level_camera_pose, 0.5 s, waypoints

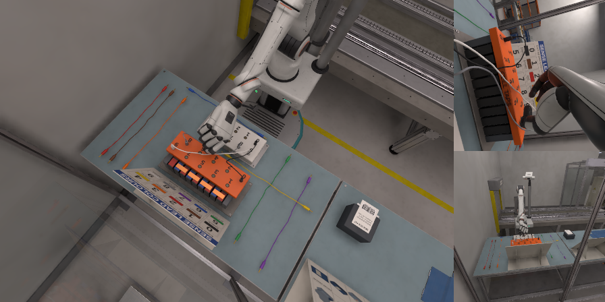R -44 943 383, -68 70 -21, -2 -30 -95, 13, tips 24 43 155, 25 91 157, 9 62 106, -14 57 94, -30 55 85. Base. Camera 1113, 5 94 35, 100 -5 0
R489736346432570479498470405013t500500500i500500500m500500500r500500500l500500500 B500500500

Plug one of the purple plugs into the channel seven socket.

R514735338469576443531451418012i500499500m500501500
